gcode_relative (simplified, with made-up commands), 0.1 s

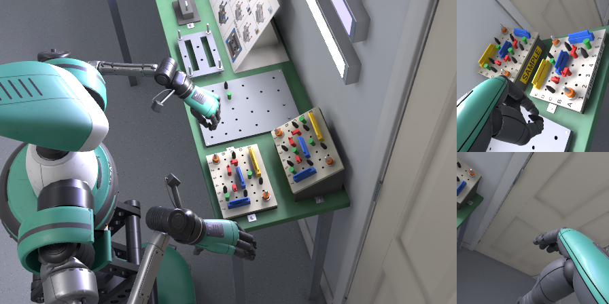R 350 -225 341, 0 0 -100, 100 0 0, 96, tips 15 -12 123, 21 106 124, 4 106 125, -13 107 122, -28 104 102. L 365 285 94, 12 0 -99, -83 55 -10, 1, tips 15 -35 124, 16 -57 125, 7 -44 66, -10 -41 58, -22 -41 53. Base. Camera 336 -831 1652, 4 55 -84, 99 -14 -4

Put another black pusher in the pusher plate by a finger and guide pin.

T2 G91 G1 X2.7 Y-28.4 Z-1.4 A-0.1 B1.1 C0.0 S0.0
